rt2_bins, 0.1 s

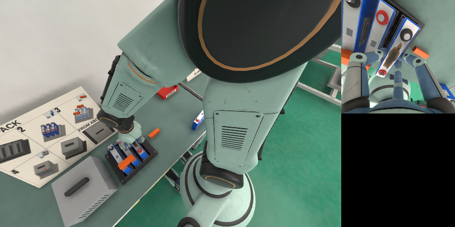R 276 148 113, 0 0 -100, -1 -100 0, 14, tips 0 -34 146, 5 3 146, -5 3 145. Base. Camera 26 162 650, 39 -37 -84, -69 -72 0

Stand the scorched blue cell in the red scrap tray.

0 128 128 128 128 128 128 205 128 128 128 128 128 128 128 128 128 128 128 128
